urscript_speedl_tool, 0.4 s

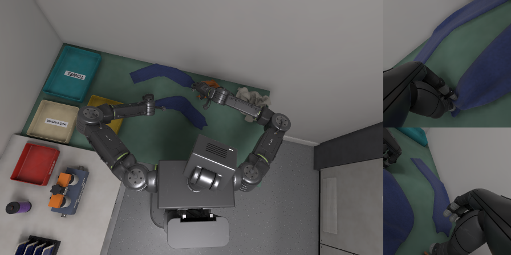R 150 1081 541, -11 98 13, -64 -18 75, 45, tips 13 10 104, 18 68 105, 3 68 105, -10 68 102, -23 70 91. L -103 1197 520, 0 100 0, 12 0 -99, 0, tips 10 -34 104, 18 -41 105, 6 -45 106, -11 -40 102, -24 -41 92. Base. Camera 1213, 10 95 30, 99 -11 0

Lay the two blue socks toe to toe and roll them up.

speedl(in_tool([0.000, 0.000, 0.000, 0.00, 0.00, 0.00]), a=5) # right
rq_move(112) # right
set_thumb([0.000, 0.000, 0.000]) # right
set_index([0.000, 0.000, 0.000]) # right
set_middle([0.000, 0.000, 0.000]) # right
set_ring([0.000, 0.000, 0.000]) # right
set_little([0.000, 0.000, 0.000]) # right
speedl(in_tool([0.000, 0.000, 0.000, 0.00, 0.00, 0.00]), a=5) # left
rq_move(80) # left
set_thumb([-0.008, 0.141, 0.039]) # left
set_index([0.003, -0.104, 0.016]) # left
set_middle([-0.002, -0.085, 0.006]) # left
set_ring([0.001, -0.056, -0.003]) # left
set_little([0.004, -0.056, -0.002]) # left
set_base([0.000, 0.000, 0.000])
